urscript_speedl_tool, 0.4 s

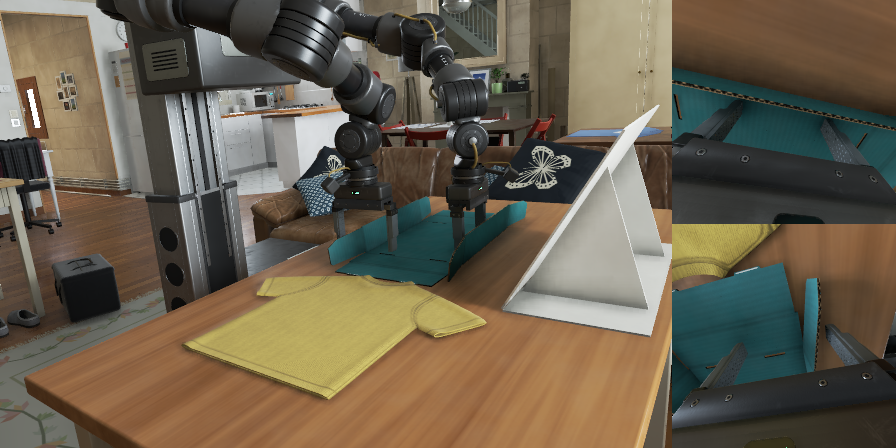R 36 300 1019, 0 100 0, -82 0 57, 110. L 258 324 1065, 1 100 -1, -57 0 -82, 110. Base. Camera 338, -2 24 97, 100 8 0

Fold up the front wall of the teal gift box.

speedl(in_tool([0.005, 0.000, 0.001, 0.00, 0.00, 0.00]), a=5) # right
rq_move(0) # right
speedl(in_tool([0.000, 0.000, 0.000, 0.00, 0.00, 0.00]), a=5) # left
rq_move(0) # left
set_base([0.000, 0.000, 0.000])
